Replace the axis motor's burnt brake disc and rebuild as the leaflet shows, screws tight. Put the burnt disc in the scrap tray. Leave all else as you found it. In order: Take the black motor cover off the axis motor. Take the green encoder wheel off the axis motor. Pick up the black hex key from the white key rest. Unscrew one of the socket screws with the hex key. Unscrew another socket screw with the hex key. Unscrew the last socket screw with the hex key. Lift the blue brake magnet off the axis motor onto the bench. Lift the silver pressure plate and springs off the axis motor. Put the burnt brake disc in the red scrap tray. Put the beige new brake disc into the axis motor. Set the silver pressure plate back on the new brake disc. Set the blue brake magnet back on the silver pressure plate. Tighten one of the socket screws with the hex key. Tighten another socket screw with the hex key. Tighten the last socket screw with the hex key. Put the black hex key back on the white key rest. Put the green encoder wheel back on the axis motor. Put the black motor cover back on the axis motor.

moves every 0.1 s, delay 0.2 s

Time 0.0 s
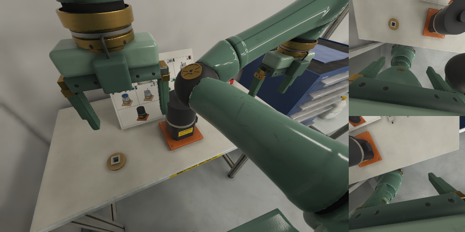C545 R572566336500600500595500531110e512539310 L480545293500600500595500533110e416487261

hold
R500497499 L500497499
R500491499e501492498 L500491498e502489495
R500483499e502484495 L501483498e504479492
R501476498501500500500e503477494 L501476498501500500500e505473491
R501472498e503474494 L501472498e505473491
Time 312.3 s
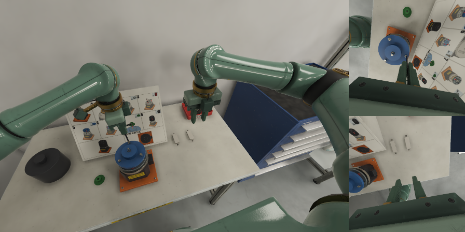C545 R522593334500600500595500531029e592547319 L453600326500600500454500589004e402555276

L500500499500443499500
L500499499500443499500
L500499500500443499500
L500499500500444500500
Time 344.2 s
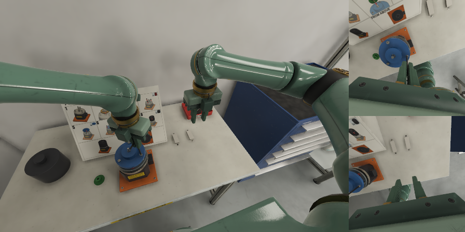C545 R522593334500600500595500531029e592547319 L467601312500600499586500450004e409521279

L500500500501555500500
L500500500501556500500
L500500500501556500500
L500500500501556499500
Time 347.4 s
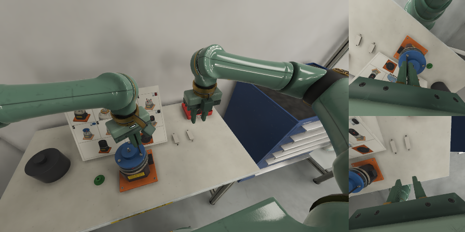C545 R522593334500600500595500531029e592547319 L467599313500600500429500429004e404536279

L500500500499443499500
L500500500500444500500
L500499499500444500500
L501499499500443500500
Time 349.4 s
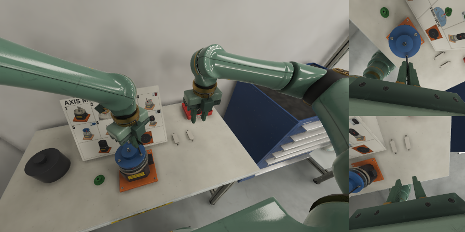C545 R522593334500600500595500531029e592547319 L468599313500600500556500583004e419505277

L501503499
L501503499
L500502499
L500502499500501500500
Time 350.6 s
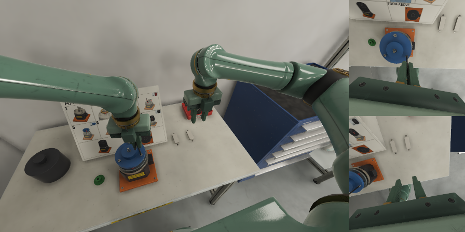C545 R522593334500600500595500531029e592547319 L468601312500600500600500491004e411517279

L500499500501557500500
L500499500501556499500
L500499501501556499500
L501500501501557500500
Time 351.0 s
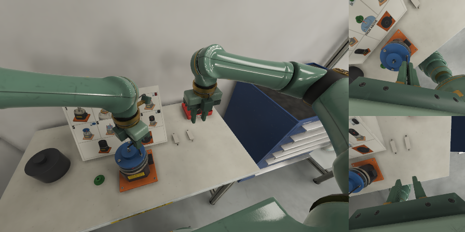C545 R522593334500600500595500531029e592547319 L468601312500600500569500427004e408523279

L501500500501557500500
L501500500501557500500
L500500500501556500500
L500499500501557500500
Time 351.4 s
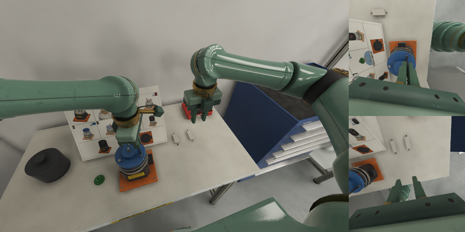C545 R522593334500600500595500531029e592547319 L468601312500600500494500400004e406531279

L500499501501557500500
L500500501501557500500
L500500501501557500500
L500501500501556500500
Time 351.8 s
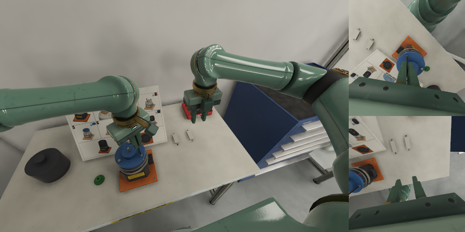C545 R522593334500600500595500531029e592547319 L468601313500600500417500444004e404541279

L500501500501557500500
L500501500501557500500
L500500500501556500500
L501500500501556500500e503521498
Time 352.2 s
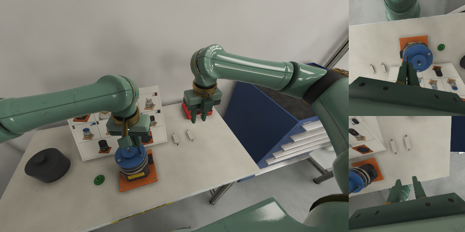C545 R522593334500600500595500531029e592547319 L468601312500600500403500523004e404548278

L501500500501557500500
L500501500501557501500
L500499499501540501500
L500497499500519500500
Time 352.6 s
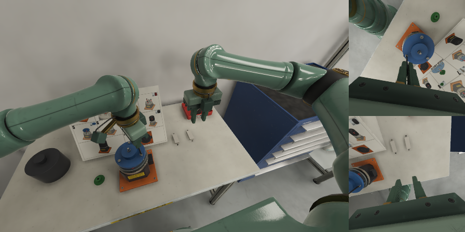C545 R522593334500600500595500531029e592547319 L468601313500600500449500586004e405555278

L500495499499502500500
L500495500499480500500
L501497499500458500500
L500499499500446500500
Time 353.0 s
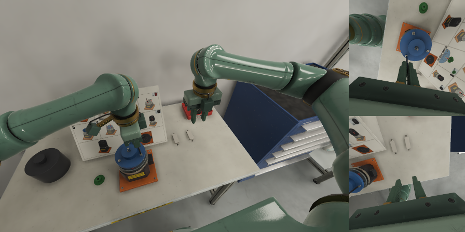C545 R522593334500600500595500531029e592547319 L468600313500600500454500589004e406554278

L500499499500443499500e497484501
L500499500500443499500
L500499500500443500500
L500499499499443500500
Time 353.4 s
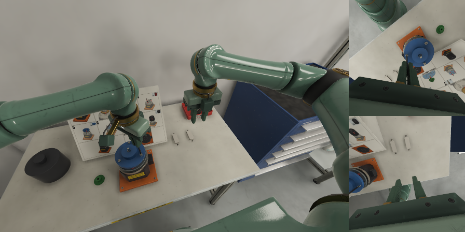C545 R522593334500600500595500531029e592547319 L468599312500600500405500530004e404547278

L501500499499444499500
L500500499500443499500
L500499500500443500500
L500499499499444500500
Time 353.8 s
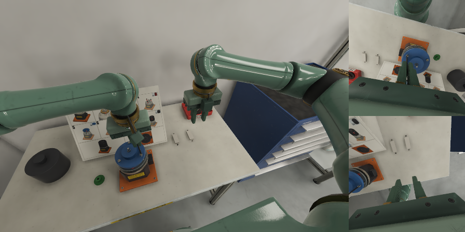C545 R522593334500600500595500531029e592547319 L468600313500600500408500460004e404541279

L500500499499444500500
L500500499500443500500
L500499500500443500500
L500499499500443500500
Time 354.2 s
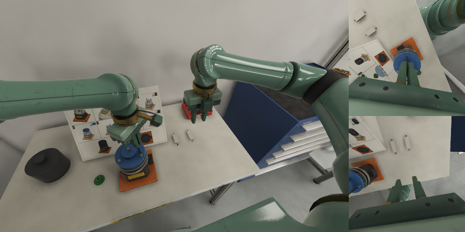C545 R522593334500600500595500531029e592547319 L468600312500600500466500406004e405533279

L500499499499443499500
L500500499499443499500
L500500500500443500500
L500500499500443500500
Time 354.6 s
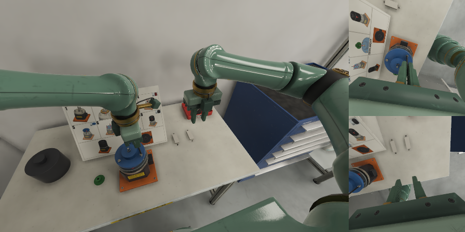C545 R522593334500600500595500531029e592547319 L468600312500600500555500417004e408523279

L500499499500443500500
L500499499499444500500
L500499500499444500500
L500500499500443499500
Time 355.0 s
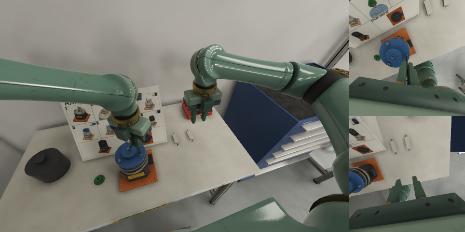C545 R522593334500600500595500531029e592547319 L468600313500600500599500483004e412515279

L500500499500443500500
L500500499500444500500
L500499499500447500500
L500499499500464500500
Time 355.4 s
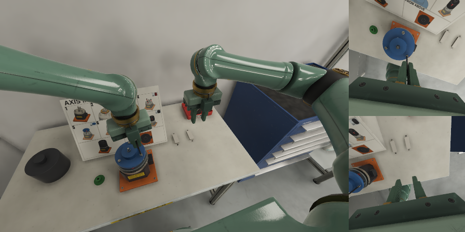C545 R522593334500600500595500531029e592547319 L468600313500600500579500561004e417507278

L500499500500485500500
hold
hold
L500500499
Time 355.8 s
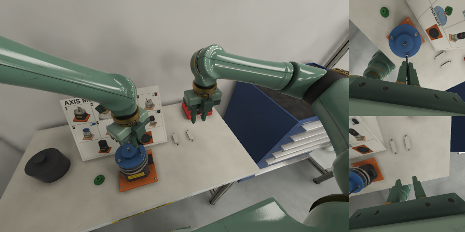C545 R522593334500600500595500531029e592547319 L468599313500600500556500583004e420504277

L500502499
L500503500
L500504500
L500503500500502500500
L500502499501520500500
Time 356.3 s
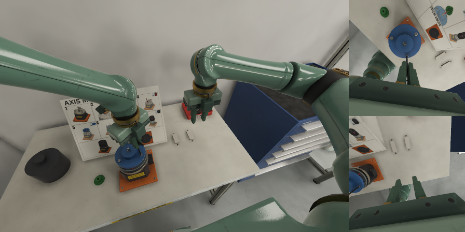C545 R522593334500600500595500531029e592547319 L468600313500600500556500583004e420504278

L500502499501542500500
L500502500500554500500
L500500500499557500500
L500500500500557500500
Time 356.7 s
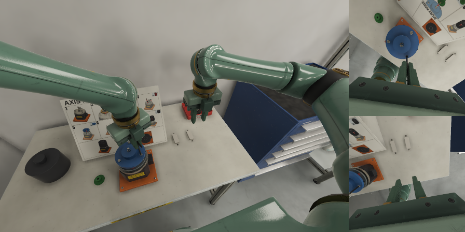C545 R522593334500600500595500531029e592547319 L468601312500600501583500555004e416510279

L500500500501557500500
L500500500500556500500
L500499501500557500500
L501499501500557500500
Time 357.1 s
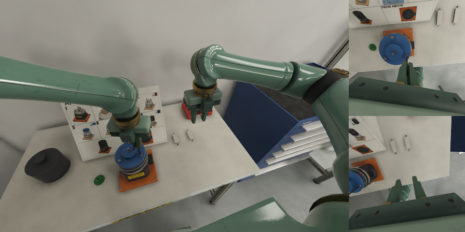C545 R522593334500600500595500531029e592547319 L468601312500600500597500477004e411518279

L501499500501557500500
L501499500501557499500
L500500500501556499500
L500500501501557500500
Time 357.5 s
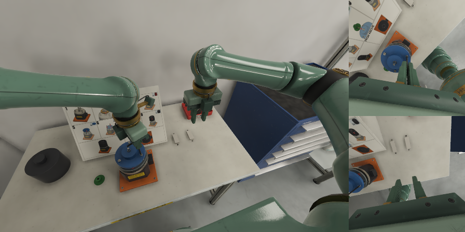C545 R522593334500600500595500531029e592547319 L468601312499600500550500413004e407527280

L500500500501557500500
L500500501501557500500
L500499501501557500500
L500499501501557500500
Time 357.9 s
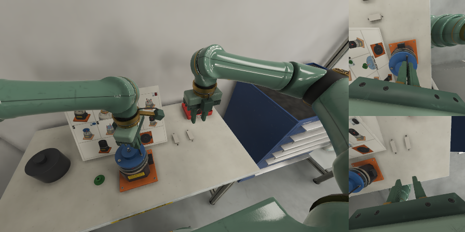C545 R522593334500600500595500531029e592547319 L468601312500600500471499404004e405535279

L500499501501557500500
L501500501501557500500
L501500500502556500500
L501500500502557500500
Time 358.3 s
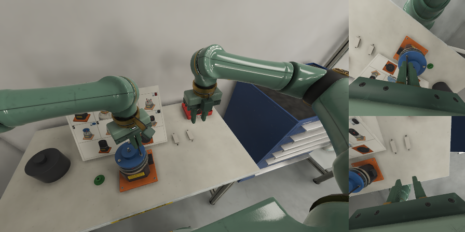C545 R522593334500600500595500531029e592547319 L468601312500600499410499457004e405542279

L500500500501557500500
L500500501500557500500
L500500501501557500500
L500500500501556500500
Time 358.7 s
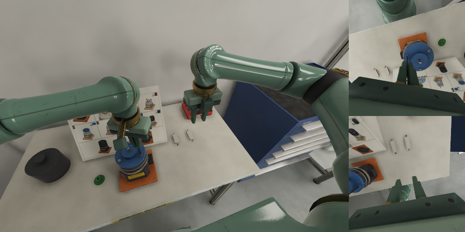C545 R522593334500600500595500531029e592547319 L468601312500600500407500536004e405549279

L500500500501554500500
L500498500501536500500
L500496500501516500500
L500495499500498500500
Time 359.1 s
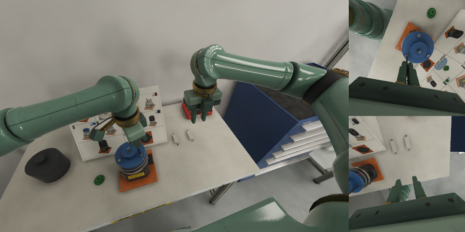C545 R522593334500600500595500531029e592547319 L468601313500600500459500591004e405555278

L500496499499475500500
L501498499499455500500e499486502
L500499499500445500500
L500499499500443499500
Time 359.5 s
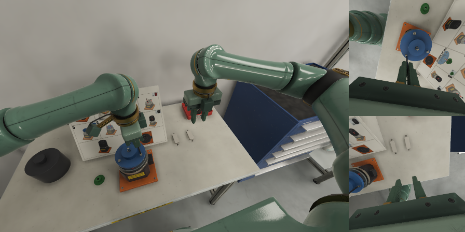C545 R522593334500600500595500531029e592547319 L468600313500600500444500583004e405551278

L500499499500443499500
L500500499499444499500
L500500500499444500500
L500499500499443500500
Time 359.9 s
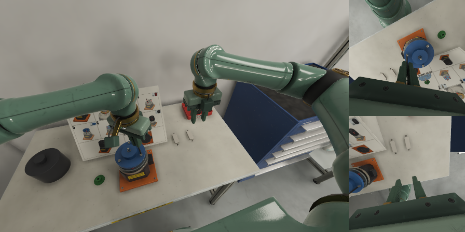C545 R522593334500600500595500531029e592547319 L468600313500600500401500516004e404544279

L501499499500443500500
L500499499500443500500
L500499499500443500500
L500499500500444499500
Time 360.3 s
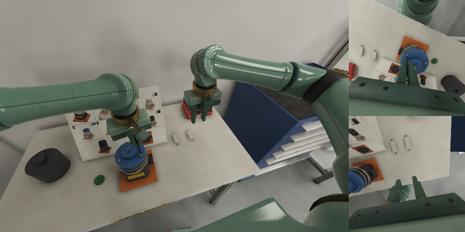C545 R522593334500600500595500531029e592547319 L468600313500600500415500447004e405537279

L500500499500444499500
L500500499499443500500
L500500499499443500500
L500499500499443500500
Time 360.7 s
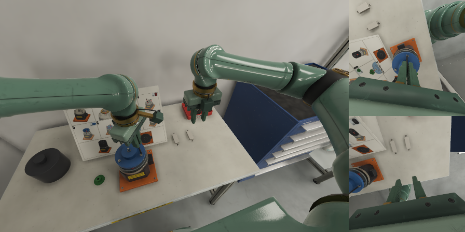C545 R522593334500600500595500531029e592547319 L468600312500600500491500400004e406528279

L500499499500443499500
L500500499500444500500
L500500499500443500500
L501499500499443500500
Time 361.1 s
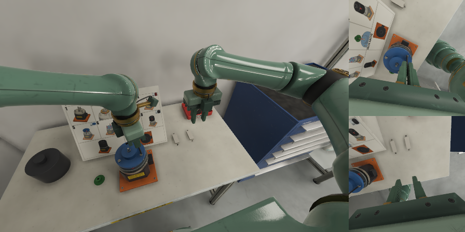C545 R522593334500600500595500531029e592547319 L468600313500600500567500425004e409520279

L500499500500443499500
L500500499500444500500
L500500498500444500500
L500499499500443500500
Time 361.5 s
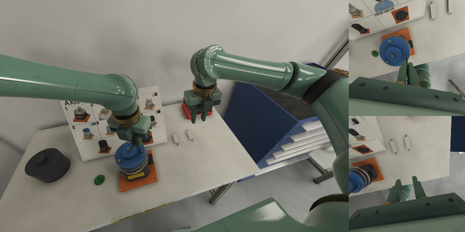C545 R522593334500600500595500531029e592547319 L468600313500600500600500498004e414512278

L500499500500443500500
L500499500500448500500e508490498
L500500499500468500500
L500500499
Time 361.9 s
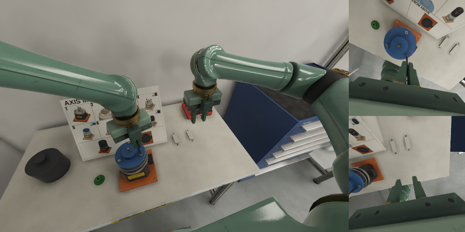C545 R522593334500600500595500531029e592547319 L468600313499600500571500571004e420505278

hold
L500499500500500500500
L500500499
L500501499
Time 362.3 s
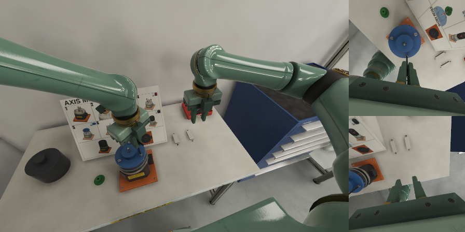C545 R522593334500600500595500531029e592547319 L468600313500600500556500583004e420505278

L501502499
L501503499
L500503499
L500502499
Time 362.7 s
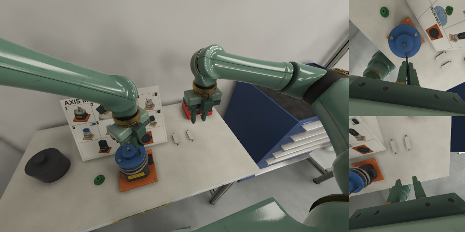C545 R522593334500600500595500531029e592547319 L468600313500600500556500583004e420505278

L500502499500505499500
L500502499500525500500
L500502499500545500500
L499502499500555500500
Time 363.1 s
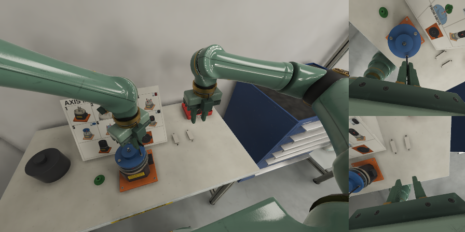C545 R522593334500600500595500531029e592547319 L468601312500600500567500574004e418507278

L500500500500493500500
hold
hold
hold
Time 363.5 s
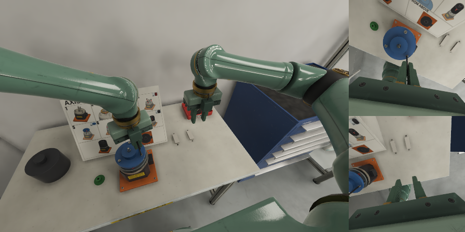C545 R522593334500600500595500531029e592547319 L468601312499600500576501565004e417508279

hold
hold
L500497500
L500494500500498500500
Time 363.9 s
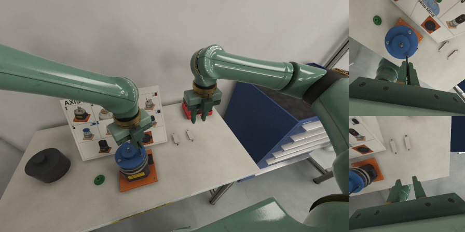C545 R522593334500600500595500531029e592547319 L468601312499600500576500565004e418508278

L500490500500486500500
L499489500500474500500
L500492499500479500500
hold
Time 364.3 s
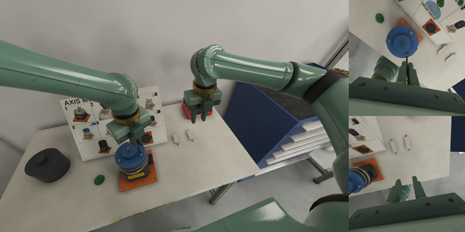C545 R522593334500600500595500531029e592547319 L468598313499600500562500578004e419504277

hold
hold
L500503500500488500500
L500505500501476500500
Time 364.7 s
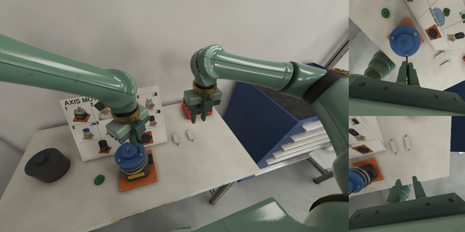C545 R522593334500600500595500531029e592547319 L468597312499600500556500583004e419503277

L500506500501470500500
L499506500500472500500
L500503500500481500500
hold
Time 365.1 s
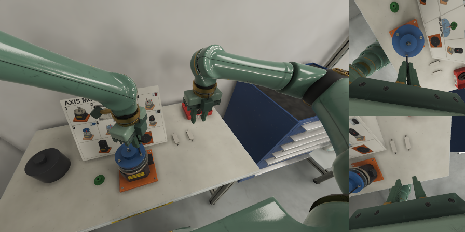C545 R522593334500600500595500531029e592547319 L468599313499600500522500598004e423501277

L500500499
hold
hold
L500501499
L501502499
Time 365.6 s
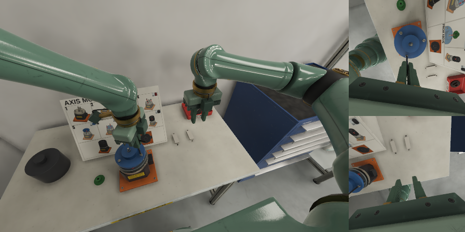C545 R522593334500600500595500531029e592547319 L468600313499600500515500599004e424500277

hold
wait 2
L500500499
L500501499
L500502499
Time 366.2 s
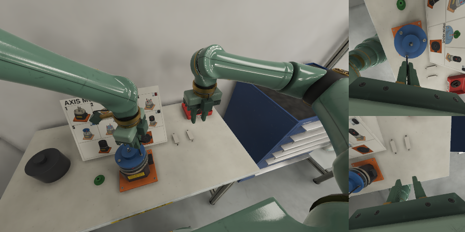C545 R522593334500600500595500531029e592547319 L468601313499600500516500599004e425501277

L500502500
L500502499500512500500
L500501499499534500500
L499500500499550500500
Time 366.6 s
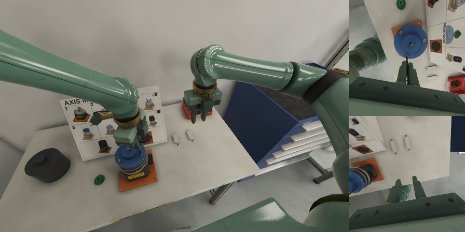C545 R522593334500600500595500531029e592547319 L468601313499600500517500599004e425501277

L499499500499556499500e481519503
L499499500500557499500
L500499500501558500500
L500499500500557500500
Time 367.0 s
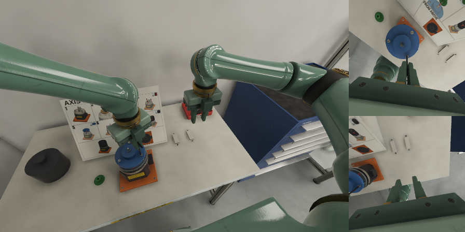C545 R522593334500600500595500531029e592547319 L468602312500600500583500556004e417509279

L500499501500557500500
L500499501500557500500
L500500501501557500500
L500500501501556500500
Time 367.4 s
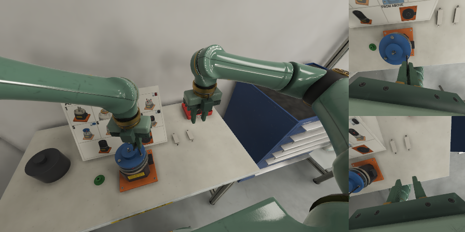C545 R522593334500600500595500531029e592547319 L468602312499600499597501476004e411518279

L500500501501557500500
L500500501500557500500
L500500501500557500500
L500500500501557500500
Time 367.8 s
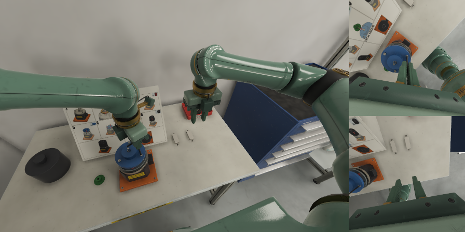C545 R522593334500600500595500531029e592547319 L468602313499600499549500413004e408526280

L500500500501557500500
L500499500501557500500
L500499501501557500500
L500500501501557500500
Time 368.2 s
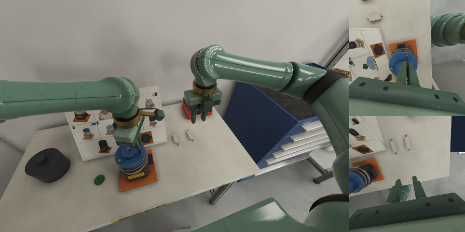C545 R522593334500600500595500531029e592547319 L468602312499600499470499405004e405534280

L500500501501556500500
L500500501501557500500
L500500501501557500500
L500500500501557500500
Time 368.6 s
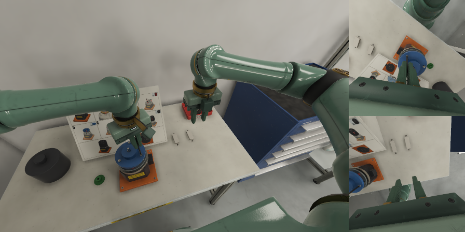C545 R522593334500600500595500531029e592547319 L467602313499600499409499458004e405542279

L500500500501558500500
L500500500501557500500
L500499500501557500500
L500499500501557501500
